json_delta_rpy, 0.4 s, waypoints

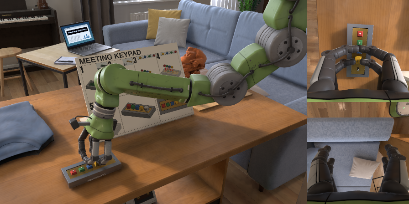R 387 -734 208, 0 0 -100, 0 100 0, 126, tips 18 -74 147, 18 74 147, -18 74 147, -18 -74 147. L 284 647 45, 1 33 -94, 100 3 2, 0, tips 18 7 130, 18 -5 130, -18 -13 131, -18 13 131. Base. Camera -362 841 574, 75 -48 -46, -53 -85 1

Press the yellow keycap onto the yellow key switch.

{"right": {"position": {"x": 0.5, "y": -1.0, "z": -0.5}, "rotation": {"roll": -0.1, "pitch": -0.1, "yaw": 0.0}}, "left": {"position": {"x": 0.5, "y": -0.2, "z": -0.4}, "thumb": {"thumb_x": 0.0, "thumb_y": -2.4, "thumb_z": -1.7}, "index": {"index_x": 0.0, "index_y": 5.5, "index_z": -3.0}, "middle": {"middle_x": 0.0, "middle_y": 5.4, "middle_z": -2.9}, "ring": {"ring_x": 0.0, "ring_y": -5.3, "ring_z": -2.8}}, "base": {"forward": -0.1, "left": 0.1, "turn_left": 0.0}}
